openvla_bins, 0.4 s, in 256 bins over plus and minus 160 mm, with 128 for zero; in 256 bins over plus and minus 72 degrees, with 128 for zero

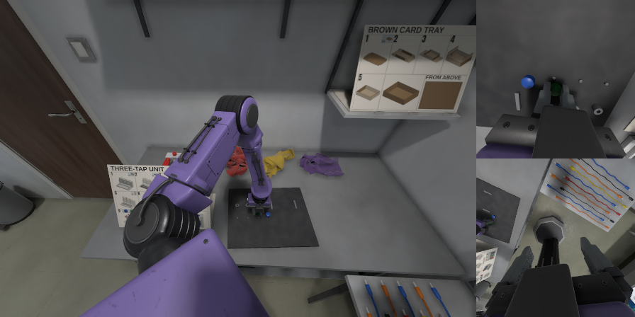R 371 208 203, 0 70 71, 60 57 -56, 94. L 91 254 813, 0 71 71, -100 -3 3, 21. Base. Head 53 45. Camera 783, 0 -70 -71

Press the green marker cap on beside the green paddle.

128 128 128 128 128 128 255 127 111 114 128 127 127 35 128 128 128 128 128
